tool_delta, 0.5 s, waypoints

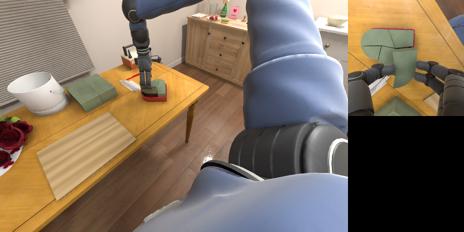R -148 467 658, 1 100 -2, 1 -2 -100, 42, tips 0 -35 159, 15 30 161, -15 29 161. Camera 1343, 0 75 66, 100 0 0

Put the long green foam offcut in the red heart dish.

R501497522499499500485t500504499i500497499m500498499
